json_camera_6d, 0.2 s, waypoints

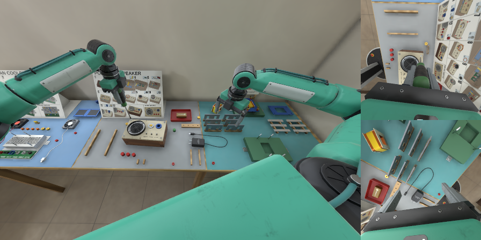R 224 -17 583, 0 66 75, 64 58 -50, 110. L -287 -103 584, -4 66 75, 18 -74 65, 29. Base. Head -20 49. Camera 611, 0 -66 -75
{"right": {"position": [0.224, -0.017, 0.583], "rotation": [0.766, -0.483, 0.423, 0.642, 0.580, -0.501], "gripper": 0.110}, "left": {"position": [-0.287, -0.103, 0.584], "rotation": [-0.983, -0.160, 0.084, 0.176, -0.738, 0.652], "gripper": 0.029}, "base": [0.000, 0.000, 0.000], "head": [-0.351, 0.849]}

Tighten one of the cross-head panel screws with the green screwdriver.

{"right": {"position": [0.222, -0.017, 0.582], "rotation": [0.766, -0.483, 0.424, 0.643, 0.580, -0.500], "gripper": 0.110}, "left": {"position": [-0.289, -0.102, 0.584], "rotation": [-0.983, -0.160, 0.084, 0.176, -0.738, 0.652], "gripper": 0.000}, "base": [0.000, 0.000, 0.000], "head": [-0.352, 0.849]}
